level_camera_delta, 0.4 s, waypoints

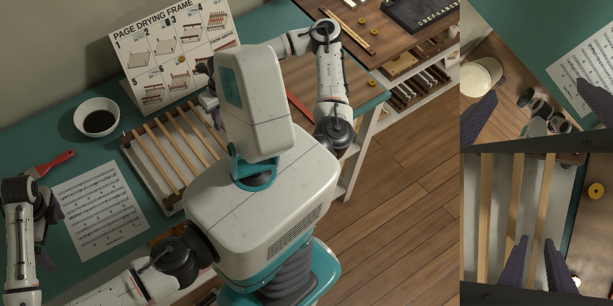R -48 1359 999, 0 100 0, 83 0 56, 26. L -458 1224 542, 0 100 0, -2 0 100, 128. Base. Camera 1438, -1 84 55, 100 2 0

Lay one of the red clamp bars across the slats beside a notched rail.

R500488500500500500500 L501501501 B500500500
